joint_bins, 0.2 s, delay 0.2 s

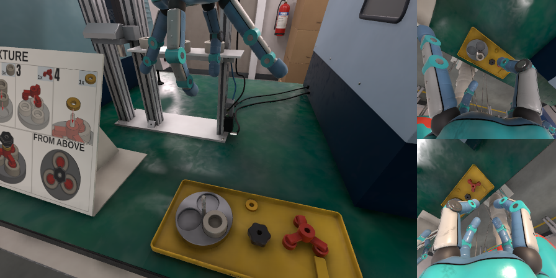R joints 73 54 -51 133 98 -102 -84, 312 -176 297, -1 1 -100, -100 4 1, 38, tips 0 -26 123, 26 0 123, 0 26 123, -26 0 123. L joints 96 44 -84 111 -82 72 73, 393 71 258, 2 -11 -99, 98 -21 4, 53, tips 0 33 123, 94 0 111, 0 -33 123, -92 0 112. Torso joints 472. Base. Head 12 36. Camera 162 18 331, 79 16 -59, 20 -98 0

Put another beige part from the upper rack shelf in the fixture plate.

128 128 128 128 128 128 128 77 128 128 128 128 128 128 128 128 128 128 128 128 137 133 128 125 135 130 151 106 128 128 128 128 128 128 128 128 128 128 128 128 128 128 128 128 128 128
